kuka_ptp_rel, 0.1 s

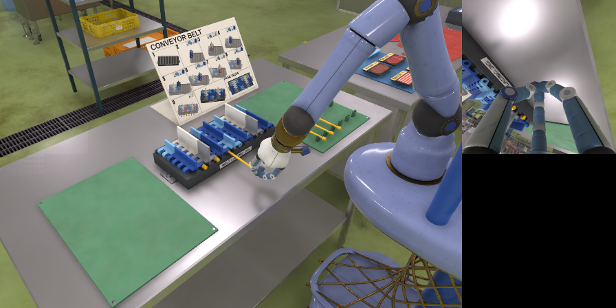R joints -57 24 1 124 -52 27 -17, 367 315 42, 42 0 -91, -45 86 -21, 0, tips 0 -6 146, 5 3 146, -5 3 146. Torso joints 530. Base. Camera -133 914 725, 56 -54 -62, -69 -72 0

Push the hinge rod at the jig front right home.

PTP_REL {A1 0.41, A2 -0.05, A3 0.11, A4 -0.19, A5 0.21, A6 0.04, A7 -0.56}
GRIP(27.4)
